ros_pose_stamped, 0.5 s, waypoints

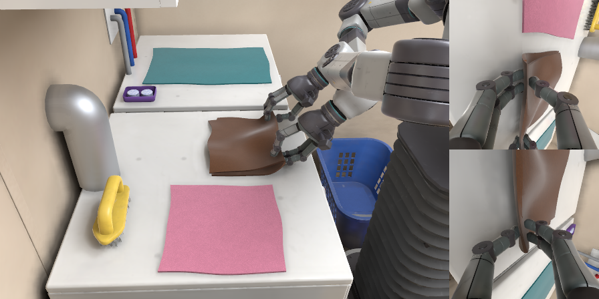R 503 -201 41, 71 -1 -71, 71 -1 71, 4, tips 0 -12 147, 12 8 148, -12 10 147. L 502 -27 39, 68 -2 -73, 73 -2 68, 4, tips 0 15 147, 12 -8 147, -12 -5 148. Camera 663 720 631, -2 -79 -61, -100 3 0
right_pose: {position: {x: 0.5031, y: -0.2010, z: 0.0408}, orientation: {x: 0.659, y: 0.648, z: 0.268, w: 0.273}}
right_gripper: {position: 0.0035}
right_thumb: {thumb_x: 0.0000, thumb_y: -0.0118, thumb_z: 0.1466}
right_index: {index_x: 0.0115, index_y: 0.0077, index_z: 0.1475}
right_middle: {middle_x: -0.0115, middle_y: 0.0099, middle_z: 0.1466}
left_pose: {position: {x: 0.5021, y: -0.0270, z: 0.0388}, orientation: {x: 0.666, y: 0.651, z: 0.254, w: 0.262}}
left_gripper: {position: 0.0043}
left_thumb: {thumb_x: 0.0000, thumb_y: 0.0150, thumb_z: 0.1468}
left_index: {index_x: 0.0115, index_y: -0.0075, index_z: 0.1475}
left_middle: {middle_x: -0.0115, middle_y: -0.0053, middle_z: 0.1480}

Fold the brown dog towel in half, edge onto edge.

right_pose: {position: {x: 0.5054, y: -0.2000, z: 0.0420}, orientation: {x: 0.659, y: 0.648, z: 0.267, w: 0.273}}
right_gripper: {position: 0.0287}
right_thumb: {thumb_x: 0.0000, thumb_y: -0.0238, thumb_z: 0.1448}
right_index: {index_x: 0.0115, index_y: 0.0230, index_z: 0.1459}
right_middle: {middle_x: -0.0115, middle_y: 0.0235, middle_z: 0.1464}
left_pose: {position: {x: 0.4940, y: -0.0253, z: 0.0472}, orientation: {x: 0.666, y: 0.651, z: 0.255, w: 0.261}}
left_gripper: {position: 0.1209}
left_thumb: {thumb_x: 0.0000, thumb_y: 0.0727, thumb_z: 0.1466}
left_index: {index_x: 0.0115, index_y: -0.0670, index_z: 0.1492}
left_middle: {middle_x: -0.0115, middle_y: -0.0661, middle_z: 0.1499}
